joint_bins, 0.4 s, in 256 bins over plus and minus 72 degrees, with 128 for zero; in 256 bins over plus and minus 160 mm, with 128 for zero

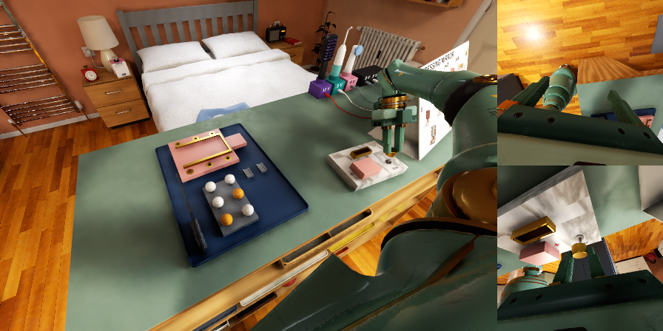R joints 85 78 -97 43 -138 140 -66, 259 -680 80, -53 24 -81, -41 -91 0, 27. L joints 144 74 -106 115 -122 141 -131, 371 369 323, 1 0 -100, 87 -50 0, 110. Torso joints 309. Base. Head -36 47. Camera 142 -47 504, 55 -40 -73, -59 -81 0

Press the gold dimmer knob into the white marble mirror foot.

126 128 129 128 130 126 129 0 128 128 128 128 128 128 128 255 128 128 128 128 128 128
